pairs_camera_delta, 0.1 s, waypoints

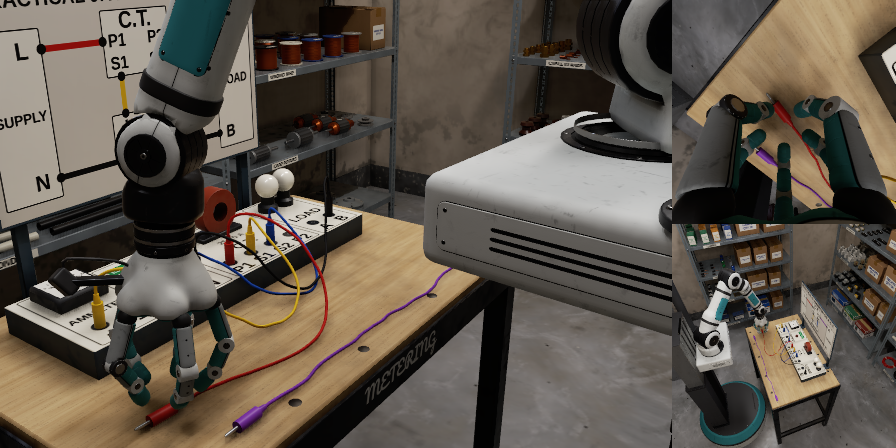R -179 167 743, -5 95 30, 65 -19 73, 49, tips 0 -32 147, 31 -10 146, 19 26 147, -19 26 146, -31 -10 147. Base. Camera 1267, -1 -93 -36

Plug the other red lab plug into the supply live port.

position x=+0 y=+15 z=+6 rotation rx=+0.4 ry=-0.4 rz=-0.4 grip=+1 thumb thumb_x=+0 thumb_y=+0 thumb_z=+0 index index_x=+0 index_y=+0 index_z=+0 middle middle_x=+0 middle_y=+1 middle_z=+0 ring ring_x=+0 ring_y=+0 ring_z=+0 little little_x=+0 little_y=+0 little_z=+0 | base forward=+1 left=+0 turn_left=+0.0
